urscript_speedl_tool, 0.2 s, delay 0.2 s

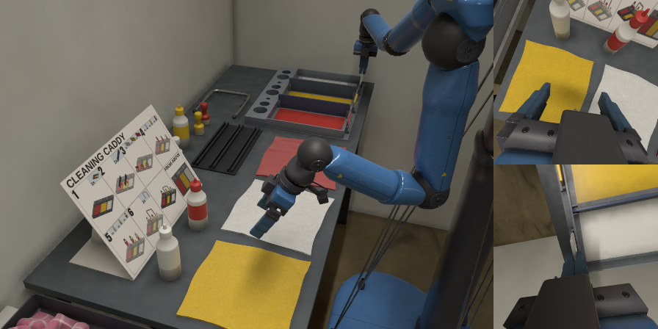R 498 781 1882, 1 100 1, -95 0 32, 4. L 34 729 854, -49 86 9, 19 0 98, 94. Base. Camera 1708, 0 56 83, 100 0 0

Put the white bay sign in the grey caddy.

speedl(in_tool([-0.003, -0.001, 0.002, 0.02, 0.01, -0.02]), a=5) # right
rq_move(254) # right
speedl(in_tool([0.000, 0.000, 0.000, 0.00, 0.00, 0.00]), a=5) # left
rq_move(0) # left
set_base([0.000, 0.000, 0.00])
